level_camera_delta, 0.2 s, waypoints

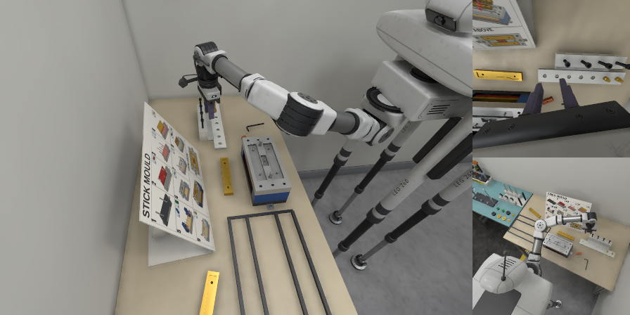R -75 544 720, 0 100 0, -41 0 91, 33. Base. Camera 1564, 4 74 67, 100 -5 0

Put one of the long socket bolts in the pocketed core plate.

R474512527500477501500 B500500500
